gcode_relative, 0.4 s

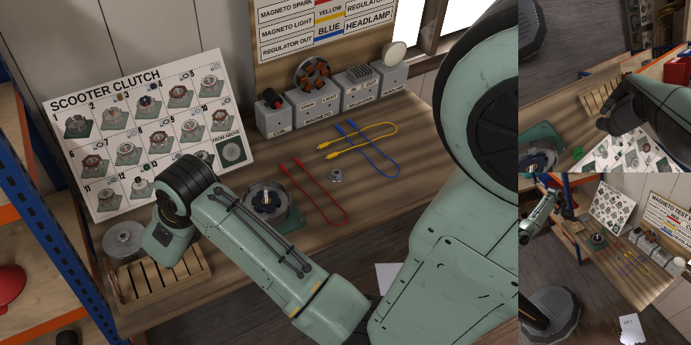R 546 40 138, 46 -53 -71, 7 82 -57, 2, tips 20 41 149, 22 71 150, 8 53 89, -13 48 80. Camera 29 248 856, 56 -41 -72, -64 -76 -6

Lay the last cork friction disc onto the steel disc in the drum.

G91 G1 X16.2 Y81.1 Z11.4 A15.8 B-1.1 C-5.0 S1.4
